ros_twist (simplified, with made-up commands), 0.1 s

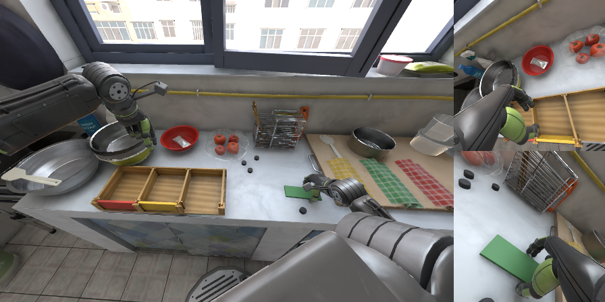R 252 -504 18, 0 -2 -100, 85 -53 1, 63, tips 15 7 125, 24 85 125, 6 86 125, -10 40 66, -21 39 59. L 539 37 269, -31 1 -95, -95 5 31, 34, tips 15 -22 124, 24 -71 125, 6 -71 125, -10 -40 66, -22 -39 60. Base. Head -25 45. Camera 95 -36 613, 64 -30 -71, -42 -91 0

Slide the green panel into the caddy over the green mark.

right_twist: {linear: {x: 0.001, y: 0.003, z: -0.008}, angular: {x: 0.00, y: 0.00, z: 0.00}}
right_gripper: {position: 0.058}
right_thumb: {thumb_x: 0.000, thumb_y: 0.024, thumb_z: -0.005}
right_index: {index_x: 0.000, index_y: -0.017, index_z: -0.004}
right_middle: {middle_x: 0.000, middle_y: -0.010, middle_z: -0.005}
right_ring: {ring_x: 0.000, ring_y: 0.000, ring_z: 0.000}
right_little: {little_x: 0.000, little_y: 0.000, little_z: 0.000}
left_twist: {linear: {x: 0.000, y: 0.000, z: 0.000}, angular: {x: 0.00, y: 0.00, z: 0.00}}
left_gripper: {position: 0.034}
left_thumb: {thumb_x: 0.000, thumb_y: 0.000, thumb_z: 0.000}
left_index: {index_x: 0.000, index_y: 0.000, index_z: 0.000}
left_middle: {middle_x: 0.000, middle_y: 0.000, middle_z: 0.000}
left_ring: {ring_x: 0.000, ring_y: 0.000, ring_z: 0.000}
left_little: {little_x: 0.000, little_y: 0.000, little_z: 0.000}
cmd_vel: {linear: {x: 0.000, y: 0.000}, angular: {z: 0.00}}
head: {pan: 0.00, tilt: 0.00}
